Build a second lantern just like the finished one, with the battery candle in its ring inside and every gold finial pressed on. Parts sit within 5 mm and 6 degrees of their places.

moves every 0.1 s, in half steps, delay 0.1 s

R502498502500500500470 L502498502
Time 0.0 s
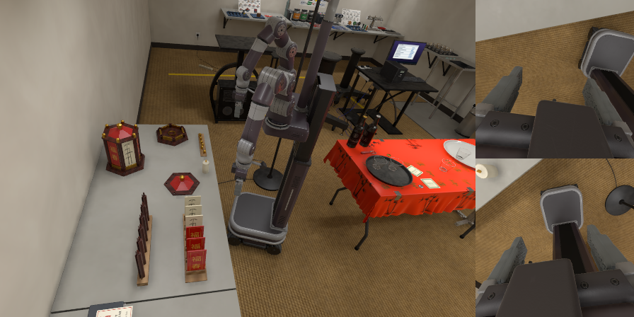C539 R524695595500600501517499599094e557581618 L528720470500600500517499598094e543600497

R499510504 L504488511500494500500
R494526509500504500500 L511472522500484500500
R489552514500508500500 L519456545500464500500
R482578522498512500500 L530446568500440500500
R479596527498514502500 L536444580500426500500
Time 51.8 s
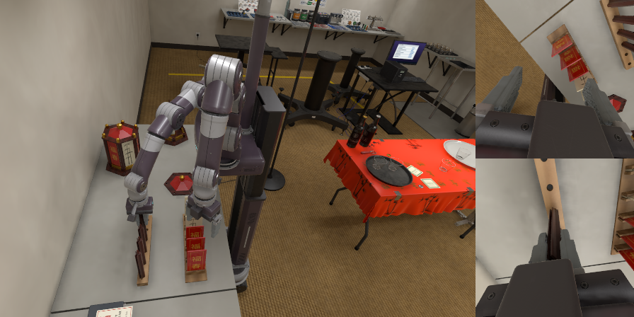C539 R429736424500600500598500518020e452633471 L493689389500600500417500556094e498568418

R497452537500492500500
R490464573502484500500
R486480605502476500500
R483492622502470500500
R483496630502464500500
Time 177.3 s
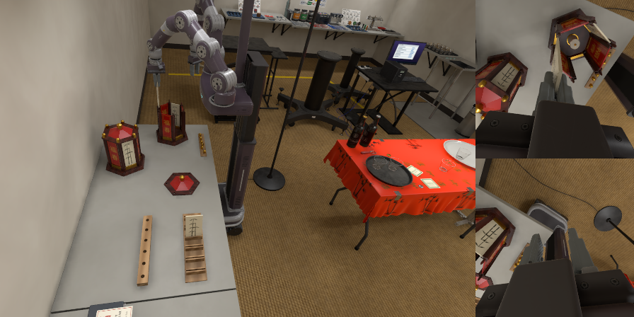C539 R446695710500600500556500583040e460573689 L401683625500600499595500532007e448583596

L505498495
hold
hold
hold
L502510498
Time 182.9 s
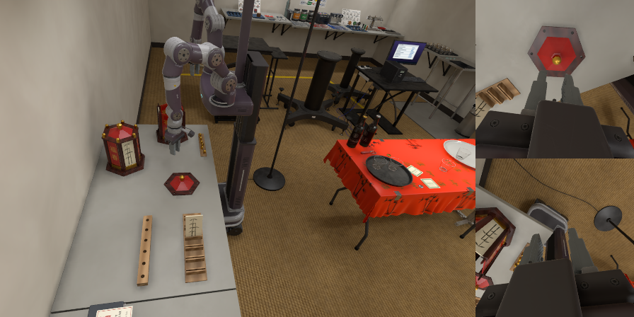C539 R446695710500600500556500583040e460573689 L448722515500600500539500592025e455595518

L548504370500468500500
L550506374498468500500
L553510375498470500500
L553510375498472498500
L553510377498474498500
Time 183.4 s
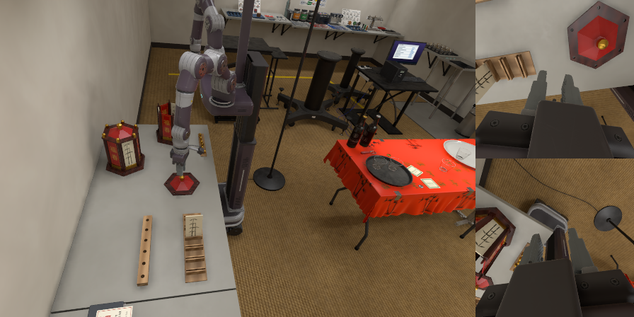C539 R446695710500600500556500583040e460573689 L462724481499600501511499599025e473602501

L553510377498474498500
L553510377498476498500
L553508377498478498500
L550510384498482498500
L546512395496484499500
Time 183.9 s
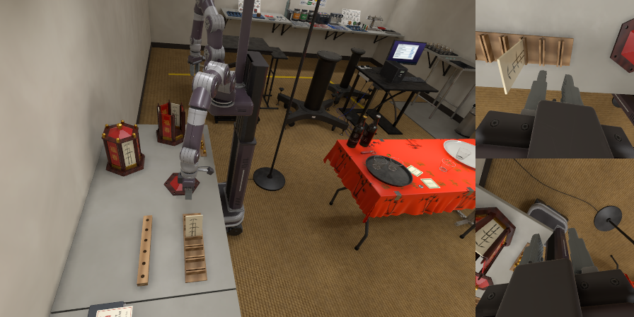C539 R446695710500600500556500583040e460573689 L476727448500600501489499599025e485617489

L533516422496488501500
L521516451498494500500
L512510477
hold
L500498500
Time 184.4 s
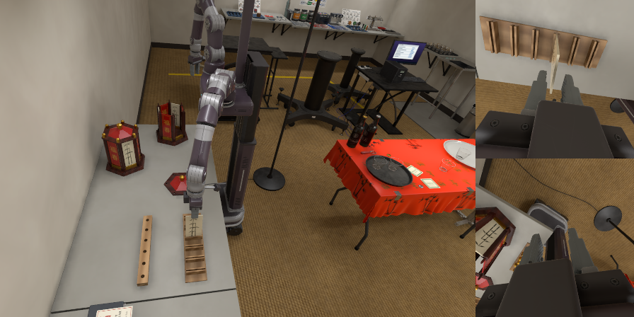C539 R446695710500600500556500583040e460573689 L482731433500600501482499598025e489628486

hold
L500500500
L500512500
L498526500498498500500
L498540502
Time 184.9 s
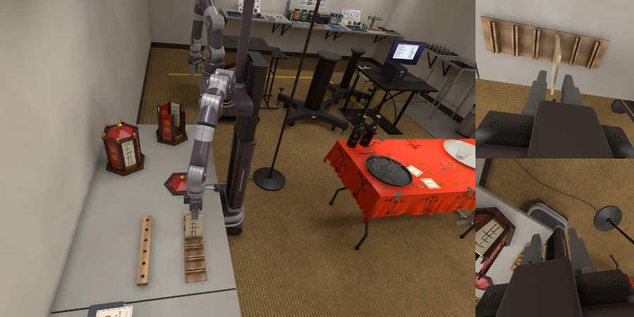C539 R446695710500600500556500583040e460573689 L482733433500600500482500598025e488631486

L500548502
L500542502
L500528502
L500514502
hold
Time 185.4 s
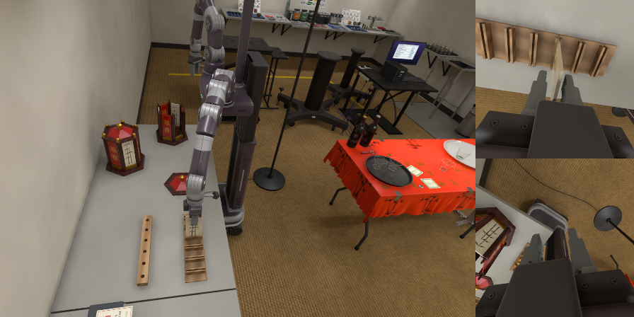C539 R446695710500600500556500583040e460573689 L482743433500600500482500598025e488640486

hold
L500496502500500500474
L500498502
hold
hold
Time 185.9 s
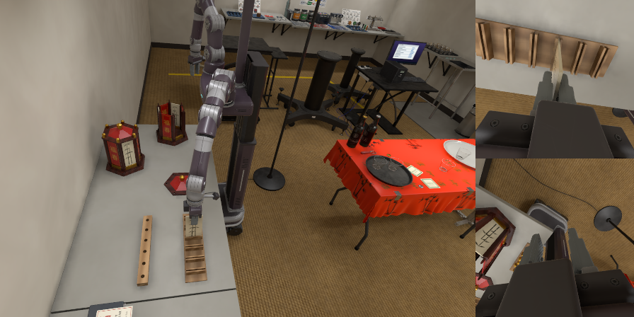C539 R446695710500600500556500583040e460573689 L482743433500600500482500598008e488640486

hold
hold
L500480502
L499460504
L493446514
L485440529500498500500
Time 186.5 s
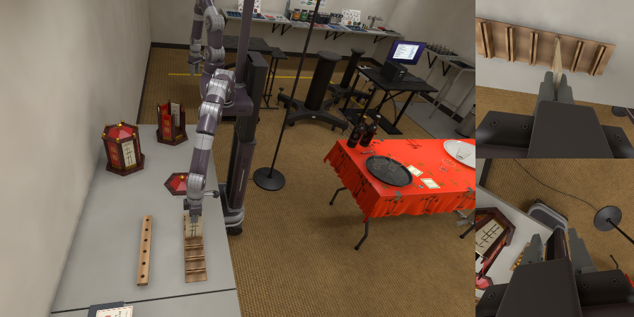C539 R446695710500600500556500583040e460573689 L482738434500600500482500598008e488632486

L469444561502494500500
L454454589502492500500
L444460607502490500500
L441462614502488500500
L441464614502488500500
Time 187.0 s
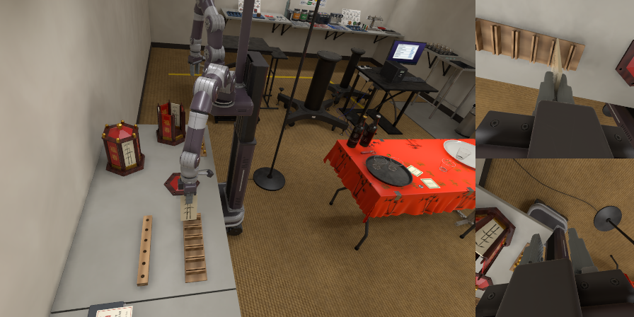C539 R446695710500600500556500583040e460573689 L471725454500600498475502597007e479608495

L443466611504488501500
L443466611504486501500
L443466613502484502500
L441466614502484502500
L441466614502484500500
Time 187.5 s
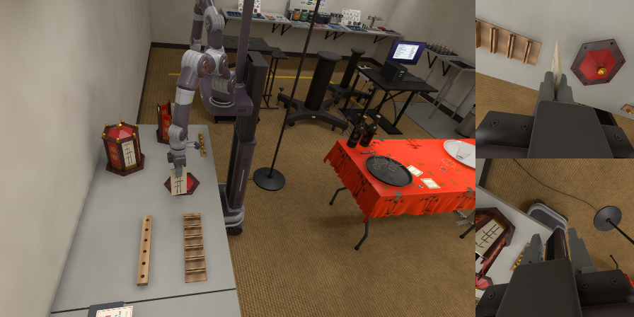C539 R446695710500600500556500583040e460573689 L455716484500600499462501592007e466593511

L441466614504482499500
L441466612504482501500
L441466612502482502500
L441466612502484502500
L443466613502484502500
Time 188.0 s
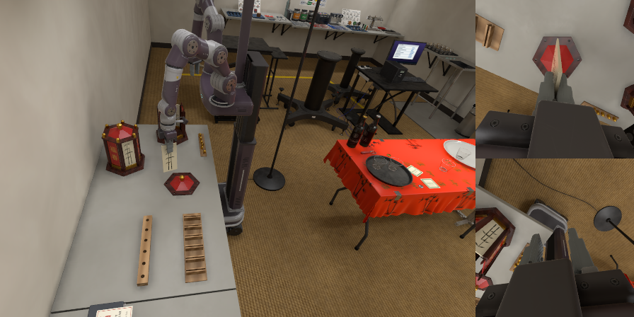C539 R446695710500600500556500583040e460573689 L438707514501600498447502585007e455583532

L443464613504484501500
L441464612504486501500
L441466612504486501500
L443466611504486501500
L443466611502488502500
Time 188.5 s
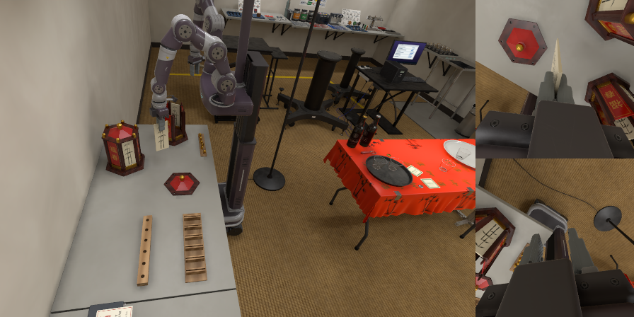C539 R446695710500600500556500583040e460573689 L422698544501600499436501577007e451577554

L446466607502490502500
L450468598504490501500
L461476573
L475486548502496502500
L486492523
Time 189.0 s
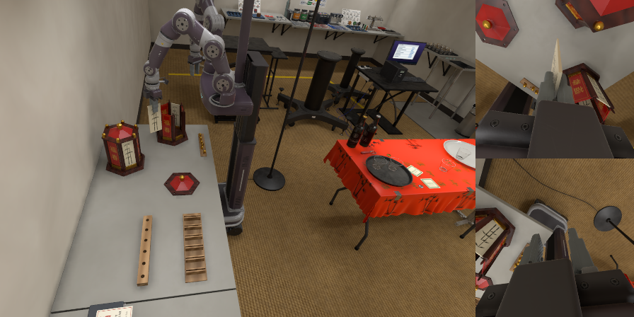C539 R446695711500600500556500583040e460573689 L410690568500600499430501571007e450576567

L495496507502500500500
hold
hold
B499499500
B494495500
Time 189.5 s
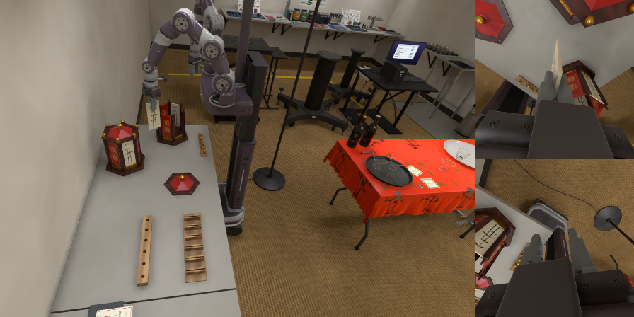C539 R446695710500600500556500583040e460573689 L408690570500600500429500571007e450576568

B483488499
B471481499
B461474499
B454470498
B451468498
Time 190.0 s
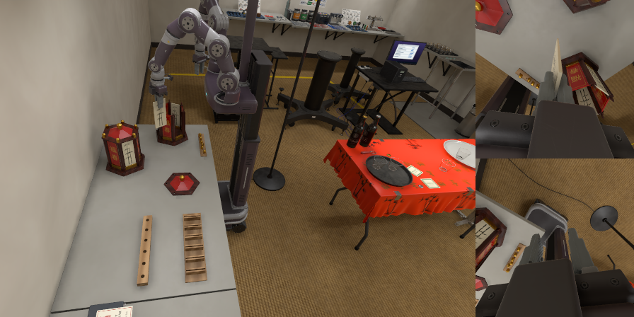C539 R458695722500600500556500583040e475573703 L420690582501600500429500571007e464576582

B452468499
B458472499
B466477499
L496502491 B476484499
B487492499
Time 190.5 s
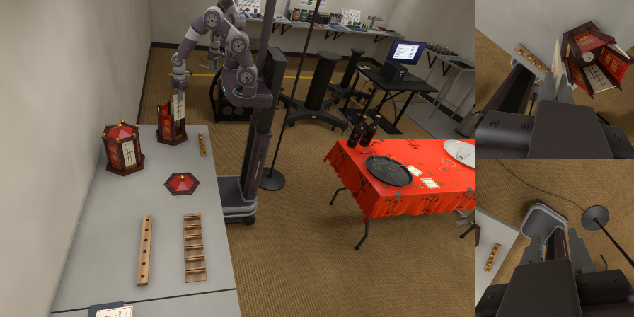C539 R479695742500600500557500582040e493573721 L440689603500600500430500571007e481576599

hold
hold
hold
hold
hold
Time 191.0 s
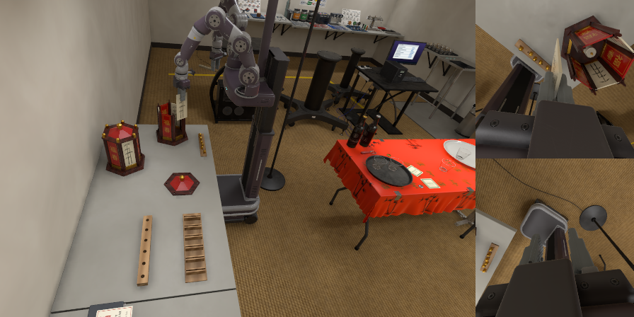C539 R480695743500600500557500582040e494573722 L441690603501600500430500571007e482576600

hold
hold
hold
L496486503
L493470514500498500500
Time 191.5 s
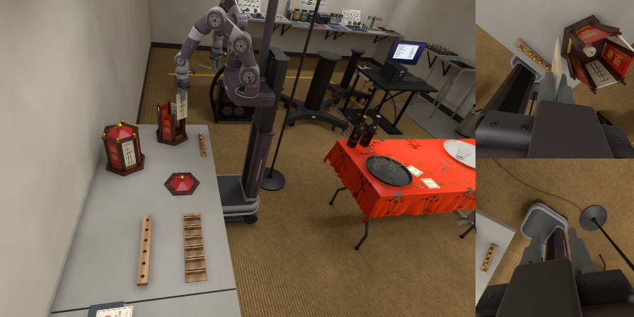C539 R480695743500600500557500582040e494573722 L441690604501600500430500571007e483576601

L486460531500496500500
L480458545500494500500
L477476549500492500500
L474498546500492502500
L482512530
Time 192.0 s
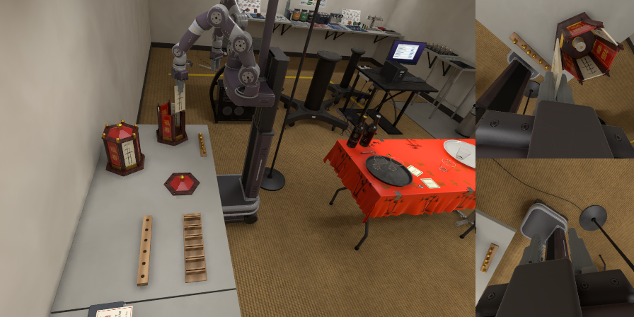C539 R480695743500600500557500582040e494573722 L436682614500600499426501567007e483575606

L489512516
L497508507
hold
L504498497500498500500
L504498497
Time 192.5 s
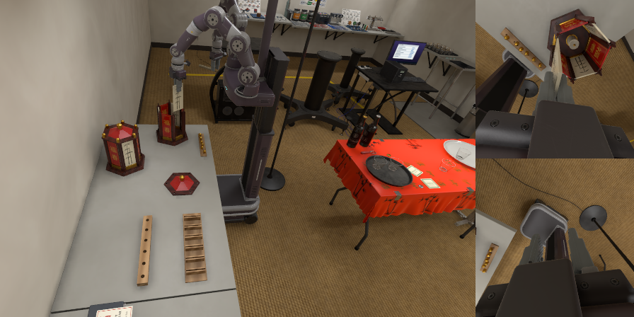C539 R480695743500600500557500582040e494573722 L433684618500600499425500567007e481577608

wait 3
L504498497
hold
L504498497
hold
hold
L502510500
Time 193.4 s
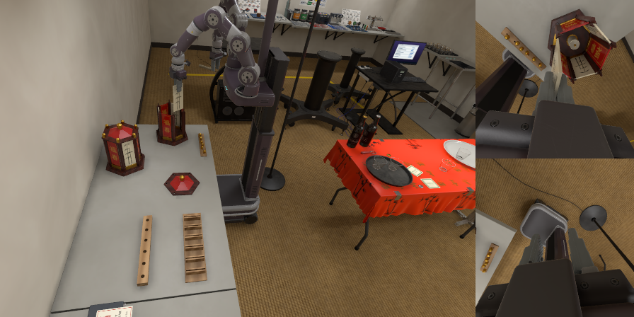C539 R480695743500600500557500582040e494573722 L433684618500600499425501566007e481577608

L502520500
L502526500
L502526498
L502520498
L502512498
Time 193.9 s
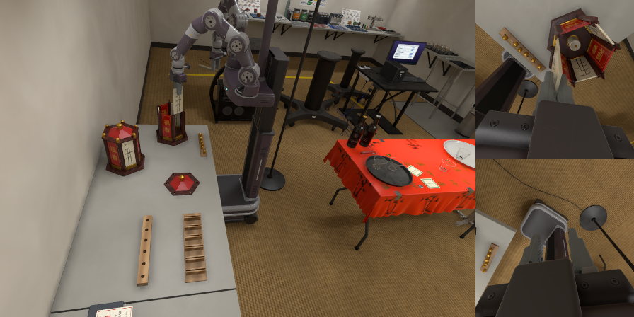C539 R480695743500600500557500582040e494573722 L433690618500600499425501566007e478581608

L504510497
L504510497
hold
hold
hold
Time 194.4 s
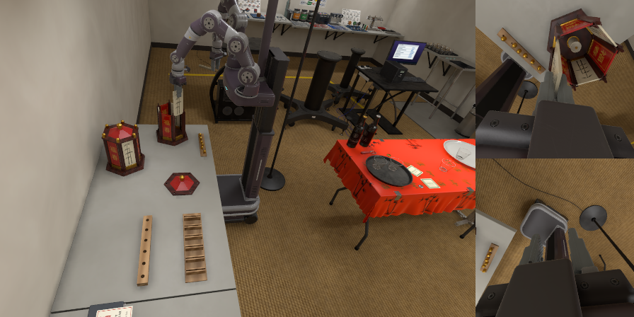C539 R480695743500600500557500582040e494573722 L433693618500600499425501566007e477582609

L504518497
L504540497
L502564498
L502580498
L504588497
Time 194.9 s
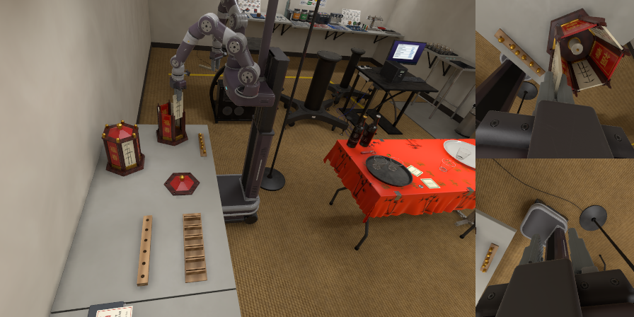C539 R480695743500600500557500582040e494573722 L433704618500600499425501566007e470590610

L502588498
L504588497
L504582497
L504564497
L504544497
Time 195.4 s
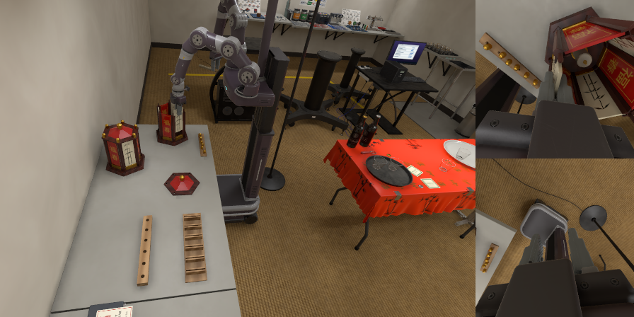C539 R480695743500600500557500582040e494573722 L433728618500600499425501566007e462608612

L502528500
L504520499500500502518
L502510498
L502502498
hold
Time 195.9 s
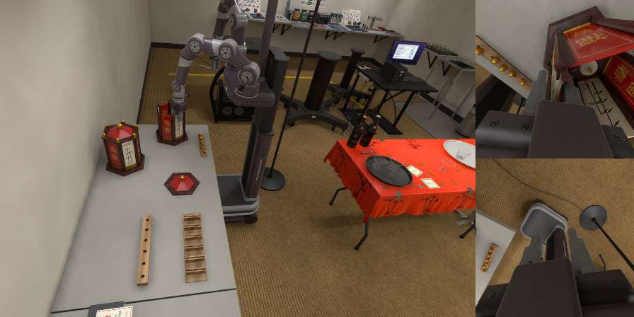C539 R480695743500600500557500582040e494573722 L433734618500600499425500566025e460612612

hold
hold
hold
L504480499
L504458499
L504436497
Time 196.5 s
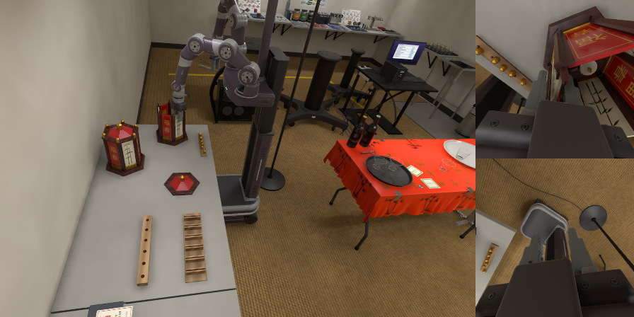C539 R480695743500600500557500582040e494573722 L433731618499600499425500566025e462608612

L506424491500500498530
L515426475
L526440454
L539466421
L546492393
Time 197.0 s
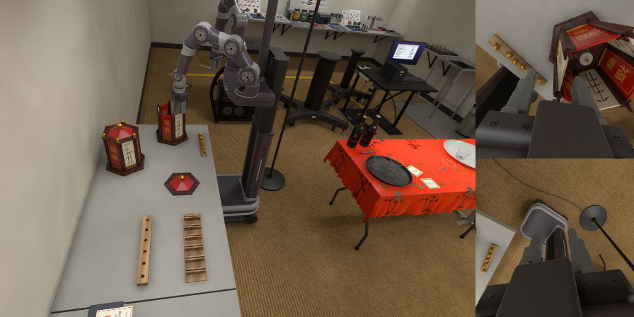C539 R480695743500600500557500582040e494573722 L437714611499600500425500566055e469593604

L542518382502500500500
L535540379
L529554380
L525558379
L519560380
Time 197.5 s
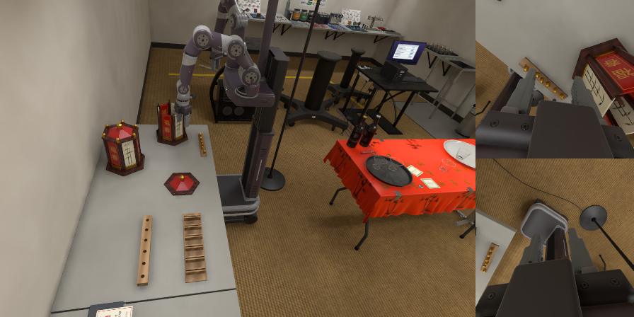C539 R480695743500600500557500582040e494573722 L447723580500600502425499566055e468600580

L517560380496500501500
L517560380
L517560378
L517560378
L517558380
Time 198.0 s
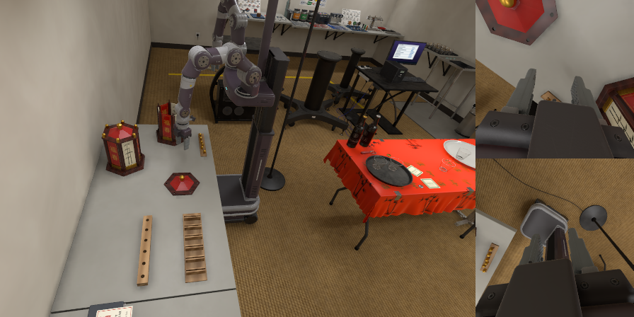C539 R480695743500600500557500582040e494573722 L451739548500600502425499566055e470617557

L516556387
L516552397
L515540422
L512524449
L507510474
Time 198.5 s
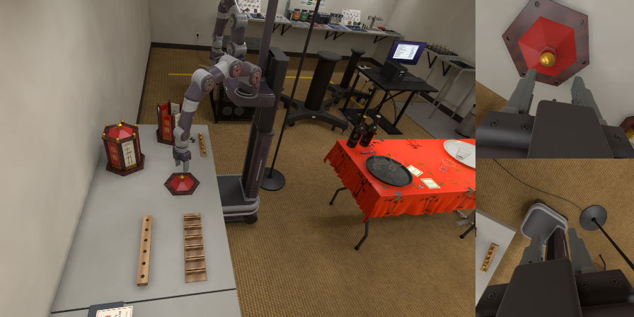C539 R480695743500600500557500582040e494573722 L454752522500600501425499566055e477633543

hold
hold
hold
hold
L502500500
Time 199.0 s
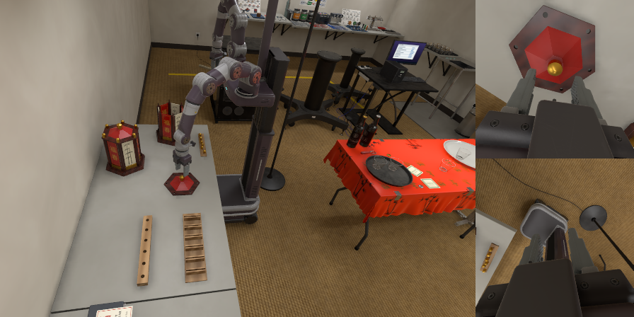C539 R480695743500600500557500582040e494573722 L455753520500600500425500566055e477633542

L502508500
L502520500
L502536500
L502554500
L500554502
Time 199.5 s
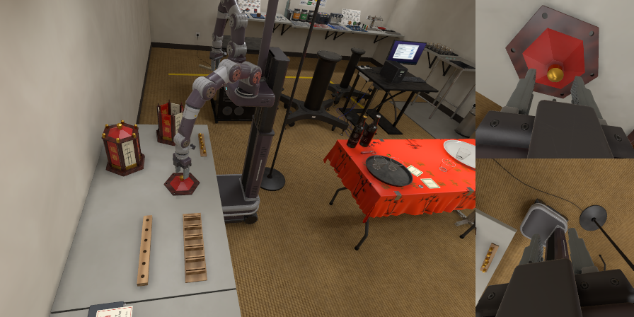C539 R480695743500600500557500582040e494573722 L455761520500600501425500566055e477642542

L500540502
L502522500
hold
L502500502
hold
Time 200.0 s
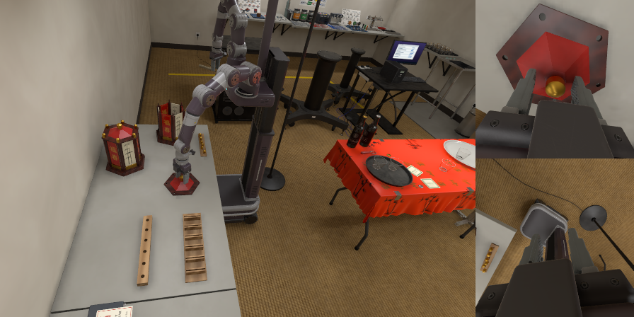C539 R480695743500600500557500582040e494573722 L455768520500600500425500566055e477648543

L502498502500498500460
L502498502500498500460
L502498500500500500462
hold
hold
hold
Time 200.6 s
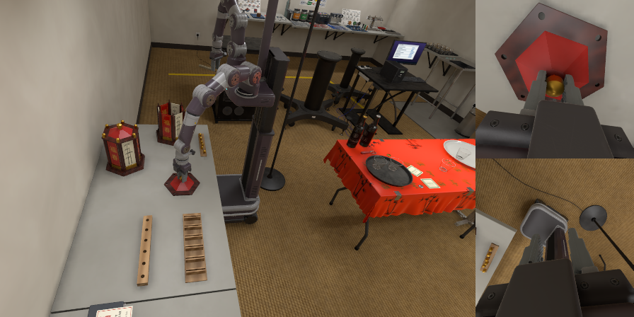C539 R480695743500600500557500582040e494573722 L455768520500600500425500566027e477648542

hold
L500498502
L501498504
L501498504
hold
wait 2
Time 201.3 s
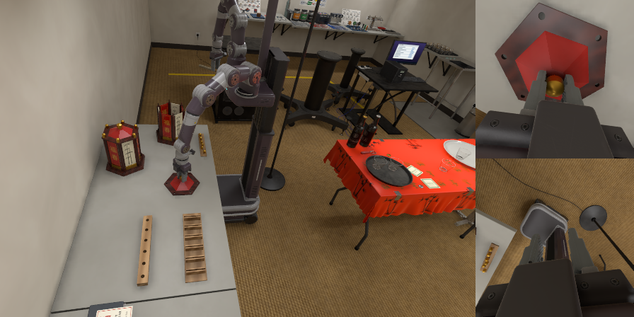C539 R480695743500600500557500582040e494573722 L455768520500600500425500566027e477648543

L500482502
L501462504
L499440516500502500500
L498426533500504500500
L495418558500506500500
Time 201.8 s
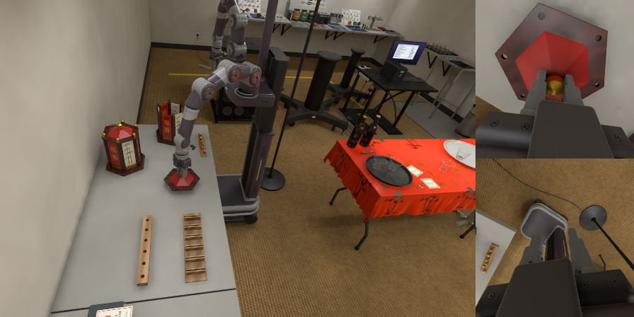C539 R480695743500600500557500582040e494573722 L454756524499600500426500567027e476635544

L494416581500508498500
L492418591502510498500
L490420594502512500500
L492420593502514500500
L492420593502516500500
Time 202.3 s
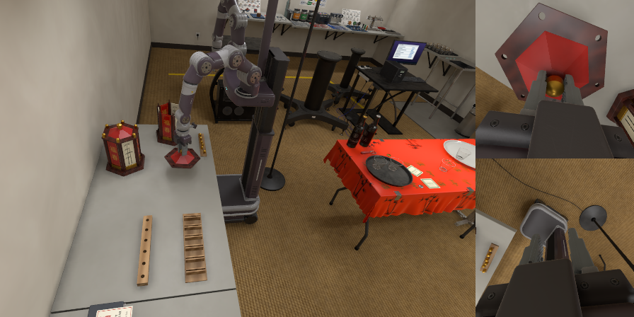C539 R480695743500600500557500582040e494573722 L451734547499600499433500574027e471611560

L492420593502516500500
L492420593502516500500
L492420593502516500500
L492420593502514500500
L490426596502514500500
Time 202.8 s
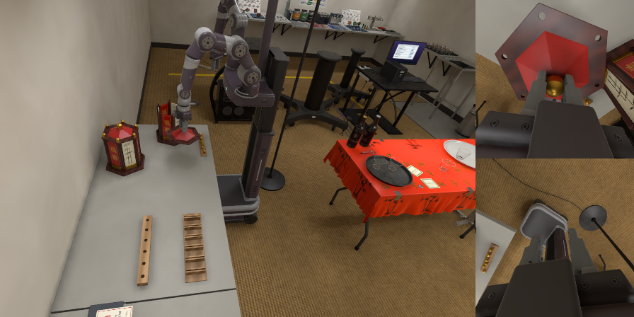C539 R480695743500600500557500582040e494573722 L448711575499600499446501584027e474591580

L491436598502514500500
Re500500498 L491456600502514500500e507468564
L490478596502512500500
L492496573502508500500
L495500548502504500500
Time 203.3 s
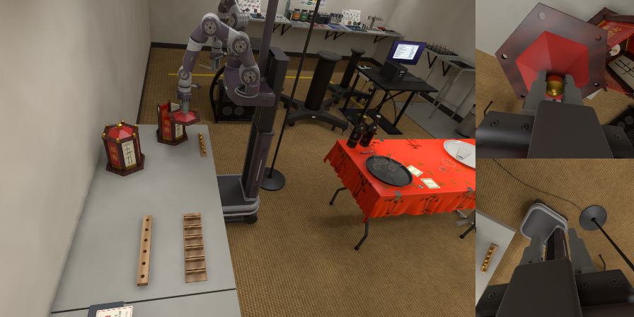C539 R480695743500600500557500582040e494573721 L446704597499600499454501589027e476583597

L499500525502502500500
hold
hold
hold
hold
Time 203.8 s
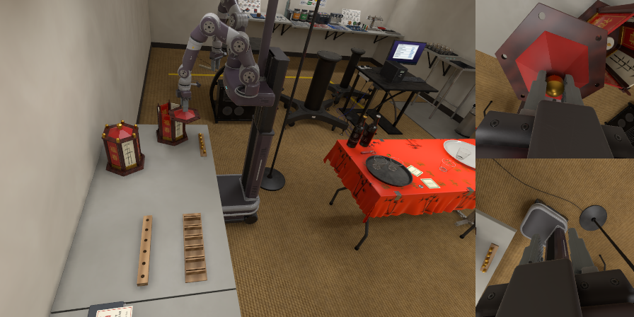C539 R480695743500600500557500582040e494573721 L445704600500600499455500589027e476584599

hold
L502498498
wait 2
L494498509
L480498524
L464498544
L451498561502500502500
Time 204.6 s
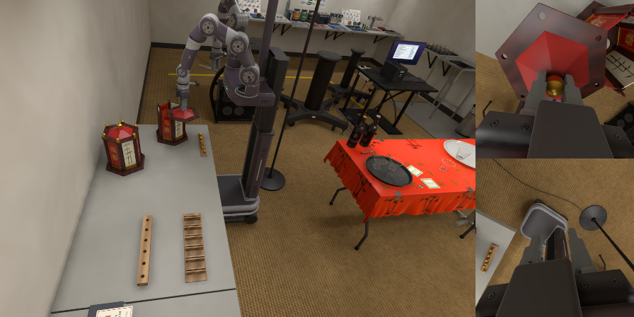C539 R480695743500600500557500582040e494573721 L441704605500600499455501589027e474585603

L444498568
L443498571
L444498568
L446498566
L456498554
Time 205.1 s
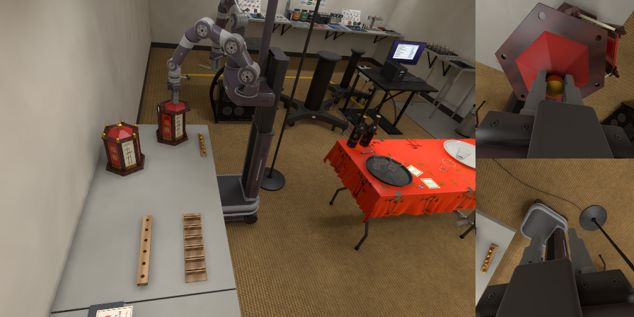C539 R480695743500600500557500582040e494573721 L423705626500600499455500589027e468593613

L467498541
L482506524
L494516509
L498518500
L502516498
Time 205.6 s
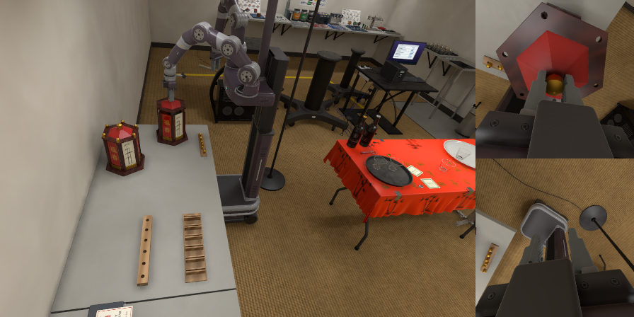C539 R480695743500600500557500582040e494573721 L419708630499600500455500589027e465599617

L504514497
L504516497
L504512497
hold
hold
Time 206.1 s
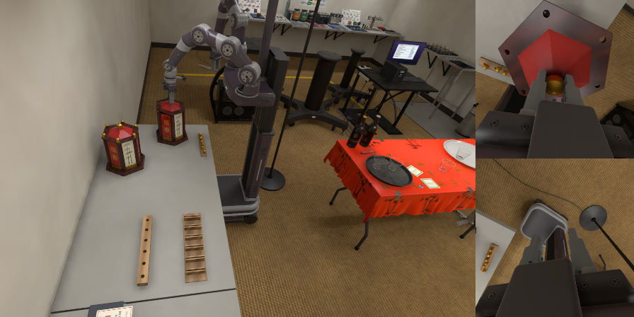C539 R480695743500600500557500582040e494573722 L419710630498600500454499589027e464601617

hold
L504486497
L504470497
L504458497
L507456495
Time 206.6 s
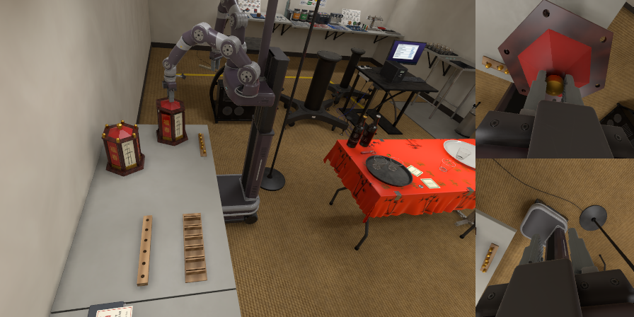C539 R480695743500600500557500582040e494573721 L419706630499600500455500589027e466597616

L525470483
L543486469
L561494457
L570496450
L573498447
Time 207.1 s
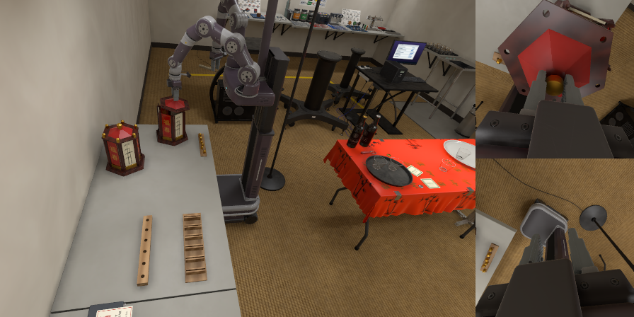C539 R480695743500600500557500582040e494573721 L431702622498600500455499589027e473588611

L573498449
L573498449
L571498449
L559498458
L541498469
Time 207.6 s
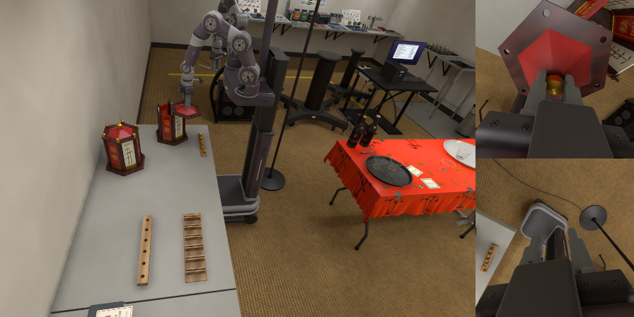C539 R480695743500600500557500582040e494573722 L449702609498600501455499589027e480581604

L521498484
L507498495
hold
hold
L489498508
